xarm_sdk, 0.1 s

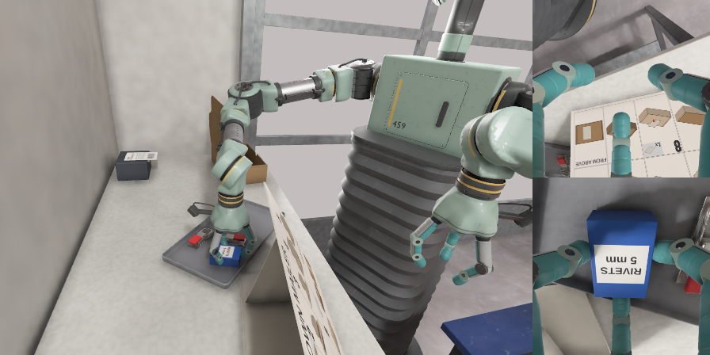R 543 -195 33, 0 0 -100, -96 -28 0, 56, tips 0 -36 147, 31 18 147, -31 18 147. L 367 212 201, 0 -1 -100, 35 94 -1, 52, tips 0 34 147, 30 -17 147, -30 -17 147. Base. Camera 895 287 549, -62 -65 -44, -75 66 8
right.set_servo_cartesian([542.6, -195.2, 32.9, -179.8, 0.2, -74.0])
right.set_gripper_position(334)
right.move_thumb(0.0, -35.9, 146.7)
right.move_index(31.2, 18.3, 146.9)
right.move_middle(-31.0, 18.0, 146.6)
left.set_servo_cartesian([367.4, 211.8, 201.2, -179.7, 0.1, 159.7])
left.set_gripper_position(313)
left.move_thumb(0.0, 34.2, 146.9)
left.move_index(29.7, -16.9, 146.9)
left.move_middle(-29.6, -17.0, 147.0)
base.move(0.0, 0.0, 0.0)

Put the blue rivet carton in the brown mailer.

right.set_servo_cartesian([542.6, -194.8, 36.5, -179.8, 0.2, -74.0])
right.set_gripper_position(232)
right.move_thumb(0.0, -23.7, 143.1)
right.move_index(15.4, 8.7, 140.4)
right.move_middle(-15.9, 9.5, 141.1)
left.set_servo_cartesian([367.5, 211.9, 201.1, -179.7, 0.1, 159.7])
left.set_gripper_position(317)
left.move_thumb(0.0, 34.1, 146.8)
left.move_index(29.8, -17.0, 146.9)
left.move_middle(-29.6, -17.1, 146.9)
base.move(0.1, 0.1, 0.0)
